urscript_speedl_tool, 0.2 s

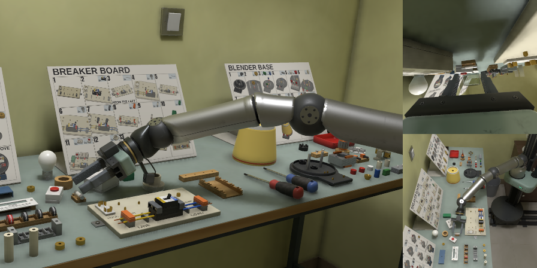R -242 459 1135, -76 50 -41, 48 0 -88, 50. Camera 500, 2 27 96, 100 -9 0

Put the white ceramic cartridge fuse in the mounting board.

speedl(in_tool([0.010, 0.000, 0.006, 0.00, 0.00, 0.00]), a=5)
rq_move(132)
